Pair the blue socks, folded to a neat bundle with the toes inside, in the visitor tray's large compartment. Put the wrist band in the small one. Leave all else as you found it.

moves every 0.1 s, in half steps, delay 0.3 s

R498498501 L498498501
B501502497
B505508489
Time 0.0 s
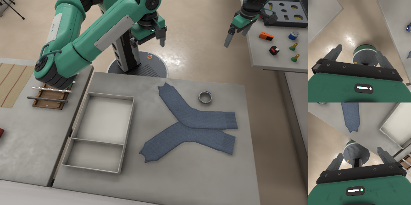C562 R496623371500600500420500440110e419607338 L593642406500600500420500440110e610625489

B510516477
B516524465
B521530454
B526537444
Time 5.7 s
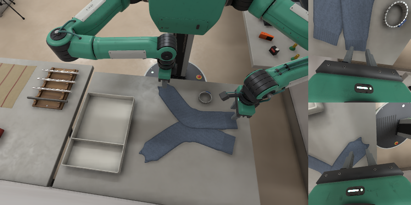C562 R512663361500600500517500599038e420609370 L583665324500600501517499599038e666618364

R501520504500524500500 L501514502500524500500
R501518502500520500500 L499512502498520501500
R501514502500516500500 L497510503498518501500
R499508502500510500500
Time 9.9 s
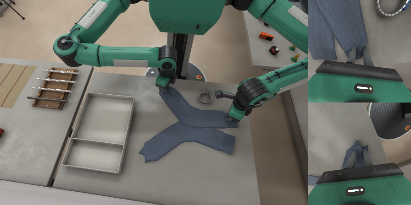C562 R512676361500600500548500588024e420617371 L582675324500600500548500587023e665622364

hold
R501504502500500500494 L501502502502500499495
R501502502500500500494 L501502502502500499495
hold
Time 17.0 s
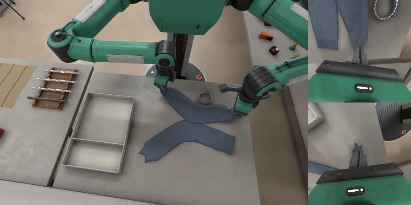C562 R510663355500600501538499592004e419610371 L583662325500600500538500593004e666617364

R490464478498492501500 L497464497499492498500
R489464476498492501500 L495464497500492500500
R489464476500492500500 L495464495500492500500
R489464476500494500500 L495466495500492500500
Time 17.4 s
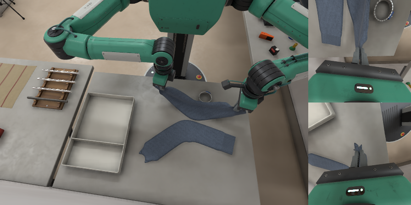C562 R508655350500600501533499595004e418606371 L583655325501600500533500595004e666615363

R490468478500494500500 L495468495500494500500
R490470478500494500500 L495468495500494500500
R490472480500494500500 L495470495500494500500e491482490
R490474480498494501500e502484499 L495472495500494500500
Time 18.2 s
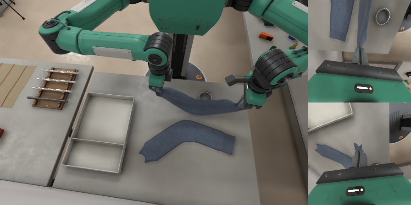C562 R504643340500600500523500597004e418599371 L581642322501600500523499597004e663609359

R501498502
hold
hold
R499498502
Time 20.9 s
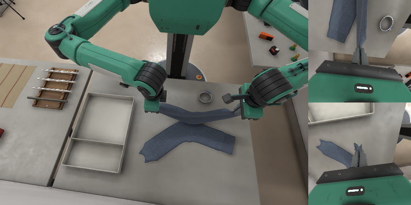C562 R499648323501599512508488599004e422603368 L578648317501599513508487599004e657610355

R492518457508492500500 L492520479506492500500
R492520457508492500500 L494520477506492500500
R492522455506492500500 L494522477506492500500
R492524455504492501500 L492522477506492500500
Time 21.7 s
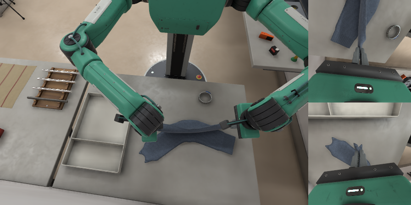C562 R496657303500597524497476597004e435607362 L575657307499597524497476597004e649615351

R495526474504498501500 L496524476506498498500
R494526479504500501500 L496524478504500501500
R495524481504500501500 L495524481504500501500e474506488
R495522483504500501500 L498522484504500501500e474504488
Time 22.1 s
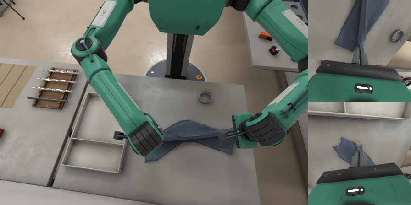C562 R495663295499596528492472596004e445609358 L574663302498596529493471596004e645617348

R496520485 L498520484
R497520488502500501500 L499520488502500499500
R498516492 L497516490502500499500
R499508498
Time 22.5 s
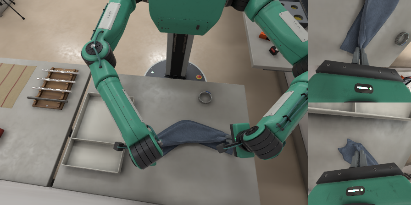C562 R494669290498595532492468594004e453611356 L573668297497595532493467594004e640619346

hold
hold
hold
R499498502
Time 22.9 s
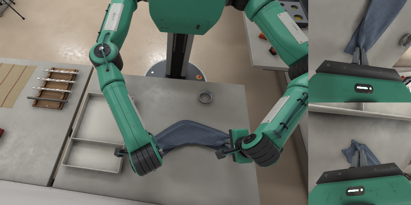C562 R494672288498594534492466594004e458612355 L573672295497594534493466594004e637620345

R499498502500500500511 L501498502500500500511
R500498500 L499498498
R501498496498500499516 L498498494498500499521
R500496492494500500500 L497496490494500500500
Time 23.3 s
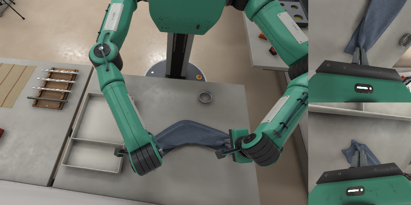C562 R494672288498594533492466594004e458612355 L573672295497594534493466594004e637620345

R499494490491500498508 L499494488491500498508
R501494487489500499500 L500492485489500499500
R500494485487500499500 L500492484489500499500
R499494490 L501494489492500500500
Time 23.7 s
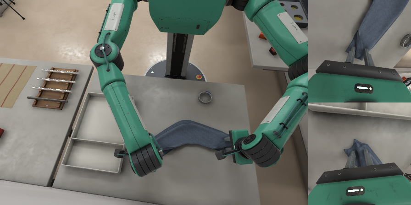C562 R494672286498595531492469595036e459612355 L573672293497595531493468595036e637620345

R499494498496502499500 L501496496
hold
R497498503
hold
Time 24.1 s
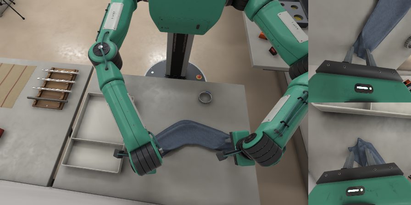C562 R494671283498597525492475596036e458611355 L573671290498597525493475596036e637619345

hold
hold
R499498504
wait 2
R499500502498498501503 L499498502498500499503
R499502498492498500500 L499498496491500498500
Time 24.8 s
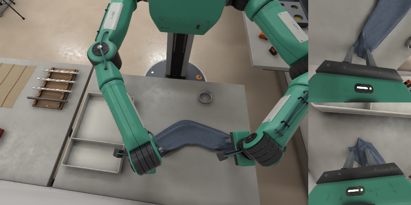C562 R494671283499597524493476597036e457611355 L573671290498597525493475596036e637619345

R500504492485498498500 L500500492483498498500
R499504488481500497495 L501500487481498497495
R500502484479500500500 L502500483481500499500
R499500482481500499500 L500500479481500499500
R500500479481500499500 L502500479481500499500
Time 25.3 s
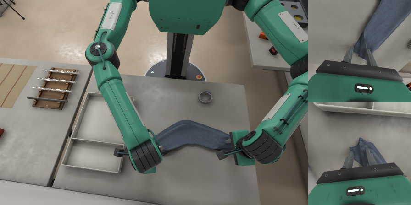C562 R494672282499598519492481598039e455611356 L574671289498598519492481598039e639619346

R500498479485500498500 L500498479485500498500
R500496479489500499500 L500496479489500499500
R503494481493500498500 L500494479494500500500
R502490483 L501492481
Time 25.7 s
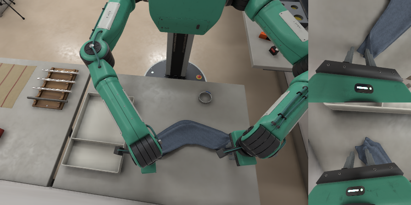C562 R494673277499600505492495600034e450611357 L574671284499600506492494599034e641618347

R500482485 L500482484
R501472489 L501472489e487482491
R501462496 L501462496
R498460501 L498460501
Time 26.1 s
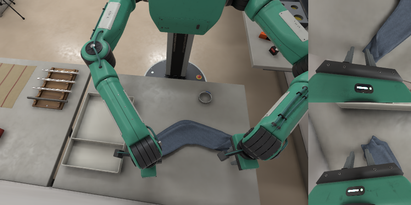C562 R495672273500600500492500600034e452611356 L574671279500600501492499600034e639618346

R497474505 L497474503
R499488502
R499498502
hold
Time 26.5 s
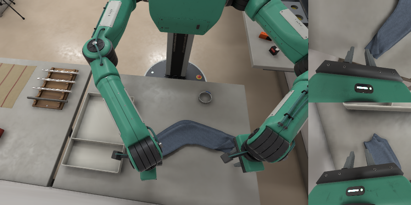C562 R495665271501600500492500600034e454607356 L574664278500600501492499600034e639614345

R499498504500500500504 L499496504499500498494
R498498507501498498500 L499494519
R497500511503496495500 L501494533498502501489
R496500516502494491500 L502496543
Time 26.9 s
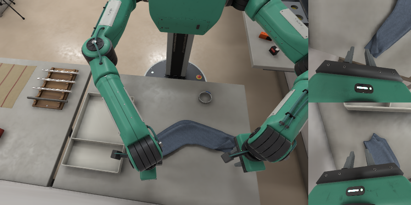C562 R495664271501600500492500600034e454607356 L574663278500600501492499600034e639614345

R498500517501492489500 L499496550500500500493
R497500519503490489500 L498498554
R497502519505490488500 L499498556502500499494
R497502519505490488504 L498502554
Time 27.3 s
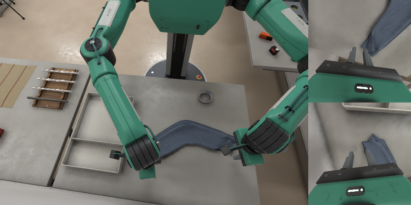C562 R495664272504600501489499599038e452607356 L575663283500600500493500600022e643614347

R497504518505490486503 L497506551500500500497e520502511
R497504519505490486500 L498510544
R499502519505488486500 L497512536500500500495
R498500517504488484500 L498518530
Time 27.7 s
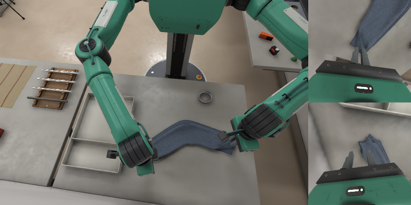C562 R495665276512599504482498598042e447609358 L574663294500600500492500600009e648615350

R500504516506488484503 L500522523
R498504517506488486500 L500524515
R498502517506488486503 L499524511
R498504515506488484500 L500522506
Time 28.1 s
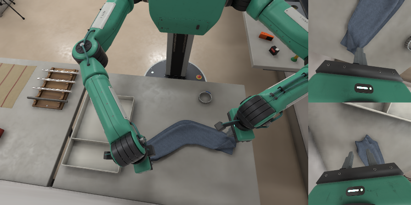C562 R494666279521597509473497596041e443612359 L574666302500600500492500600000e652616353

R498504515504488484500 L500518500
R499504513504488484500 L499510490
R501502512505488486500 L500502484
R501504510506490486500 L500498479
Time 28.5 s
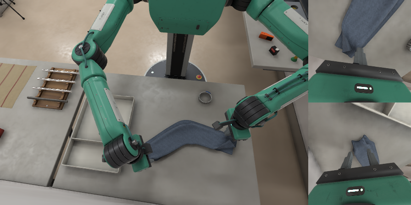C562 R494667282531594516464496593046e441615360 L574672304500600500492500600000e653619354

R501504510505490486505 L502498477
R501504510505490486500 L499498475
R500502508503490489500 L500496477
R502502506503492489497 L502496477
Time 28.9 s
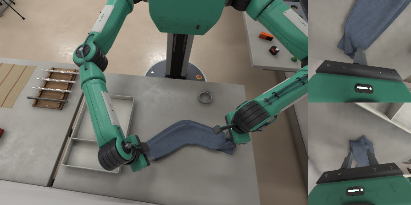C562 R495668284539590522457497590046e441618360 L575673301500600500492500600000e652619353

R502502506504492491500 L502498477
R499502504504492491500 L500498477
R501502504502494493500 L500498479
L502498479
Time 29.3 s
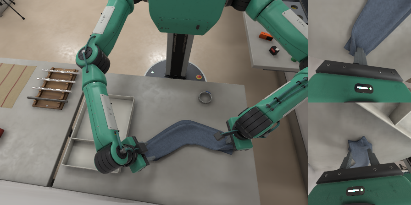C562 R495669285545585527450499587048e443620360 L575673295500600500492500600000e649619351

R499498504 L502498477
R499498504500500500500 L500498477e482494488
L500498479
L502496477
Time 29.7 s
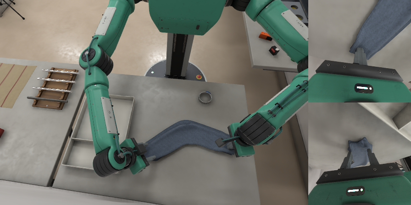C562 R495670285548582531447500585048e446621359 L575673290500600500492500600000e647619350

L500496477
L500492479
L501488481
L502476485
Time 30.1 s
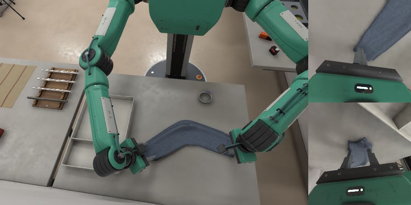C562 R495670285548582531447500585048e445621359 L576673285500600500492500600000e644618348

L502464491
L503450497
L507442502
L515442508
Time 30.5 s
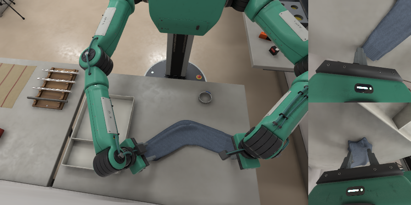C562 R495670285548582531447500585048e445621359 L576671280500600500492500600000e641617347

L518450512
L513470509
hold
hold
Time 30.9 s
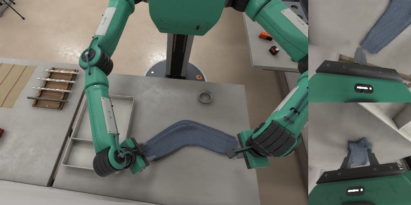C562 R495670285548582531447500585048e445621359 L578660280500600500492500600000e643613347

hold
hold
R499504504499500498500
R502510506
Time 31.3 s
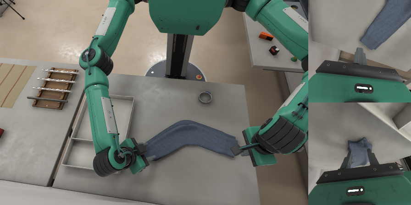C562 R495670285548582531447500585048e445621359 L579657281500600500492500600000e644611347

R502516506
R501514504
R501510504
R501504504
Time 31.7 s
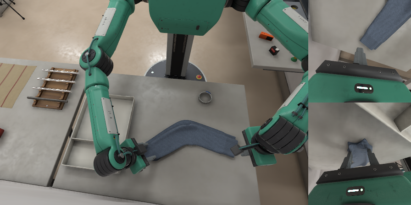C562 R495672285549582531447500585048e445622360 L579657281500600500492500600000e644611347

R499502504
R499502504
R499502504
hold
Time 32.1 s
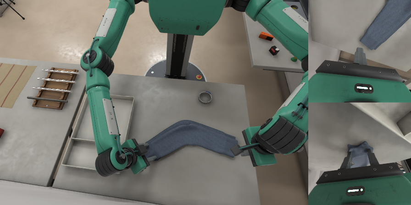C562 R496674285549582531447500585048e446623360 L579657281500600500492500600000e644611347

hold
R499502504
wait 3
R499504504502498499490
R499502504502498499490
R499502504500500500490
R499502504500500500490
R499502504500500500490
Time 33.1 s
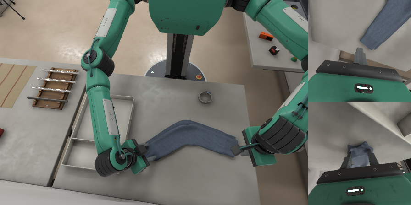C562 R496674285549581531446500584039e446624360 L579657281500600500492500600000e644612347

R499502504501500502496
hold
R499504504
R499502504500500500490
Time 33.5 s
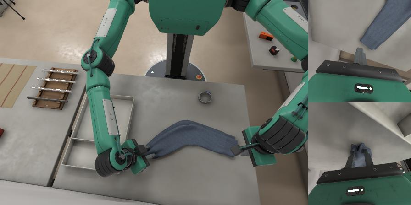C562 R496674285549581531446501584025e446624360 L579657281500600500492500600000e644612347

R499502504500500500490
R499504504500500500492
R499502504500500500492
hold
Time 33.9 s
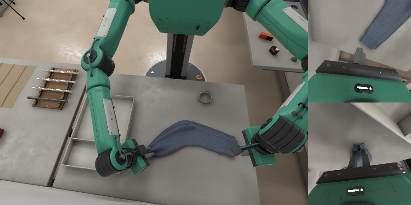C562 R496674285549582531446501584015e446623360 L579657281500600500492500600000e644612347

hold
hold
hold
R499504504
hold
R499502504
hold
hold
hold
hold
hold
hold
R499504504
hold
R499502504
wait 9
R499504504
hold
R499502504
hold
hold
hold
hold
hold
hold
hold
R499504504
hold
R499502504
hold
hold
hold
hold
hold
hold
hold
R499504504
hold
hold
R502496506498500507500 L501498502501504504514
R504488507495502514500 L503500503502506508509
R507480509492504517500 L505500505501508512500e510502506
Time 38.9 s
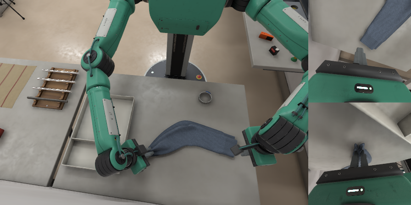C562 R496674285549581531446501584007e446624360 L579657281500600500492500600000e644611347

R507476509490504515500 L504500507502508514507
R509474510488502516500 L504502507502508514500
R509478510488502518500 L504506505502510514506
R513476511489504520500 L505502505502512516500
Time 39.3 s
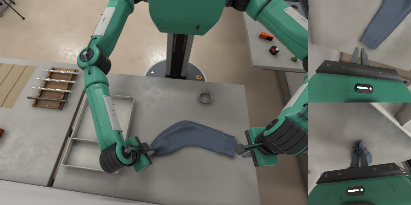C562 R497672286542587527448499585007e443622360 L580657281494600501497499600009e646612348

R516476512489504520500 L506502507503512518507
R516476512487504520500 L504502507503512520500
R516478512487504522500 L504502507503512520507
R518478514487504522500 L506504507503512520500
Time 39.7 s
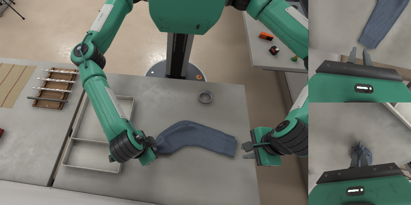C562 R499667288530594518450500586007e439617361 L581658282483598504505497600028e649614351

R521480515489504522500 L506502507503512520508
R520482513487504522500 L507502509503514520500
R521484515487504522500 L507502509503514518507
R521484515487504522500 L507502509503512518500
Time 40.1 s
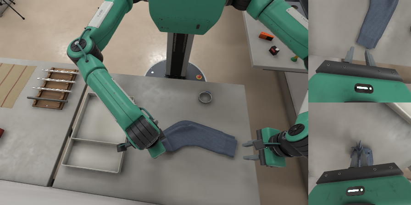C562 R503663290515598509452500588007e439612361 L583659283470595509514495599043e653617353

R521486515489504522500 L505500509503512520504
R518488514490504524500 L506500507503512520500
R518490514489504522500 L506500507503512518500
R518492512489504522500 L504500507502512516500
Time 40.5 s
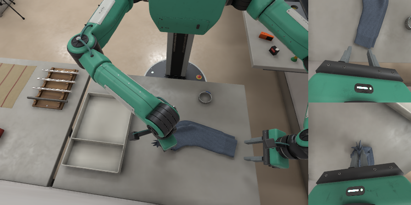C562 R508660293499600500455500589007e441606359 L584660284458590514524496597054e655620356

R515494510491504519500 L504500507502510516500
R515494510493502519500 L504500507502510514500
R513494509492502517500 L504498507501508512500
R513496509492502515500 L502498508503508512500
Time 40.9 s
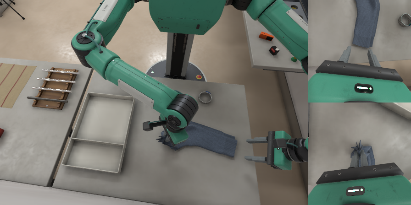C562 R512658295483598493458499591007e447602357 L586660285448583521533497594054e656623357

R510498508494502514500 L504500507503506510500
R506498507496502509500
hold
hold
